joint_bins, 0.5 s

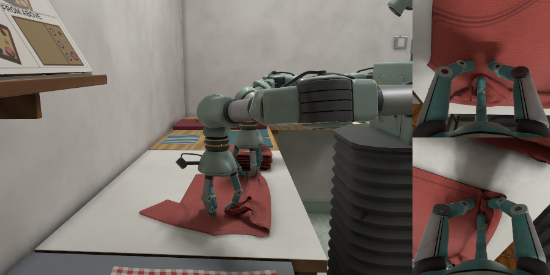R joints 91 28 -97 101 -121 100 58, 490 -106 23, 0 0 -100, -97 26 0, 30, tips 0 -23 146, 20 12 146, -20 11 146. L joints 93 30 -101 80 -116 97 -41, 577 187 24, -1 1 -100, 50 -87 -1, 30, tips 0 23 147, 20 -11 147, -20 -12 146. Torso joints 248. Base. Camera 534 1020 368, 8 -98 -20, -100 -8 -2

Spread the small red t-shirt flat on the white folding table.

129 128 128 127 129 128 127 54 128 128 128 127 128 128 128 128 128 129 127 128 125 129 129 126 54 128 128 128 128 128 128 128 128 128 128 128 128 128
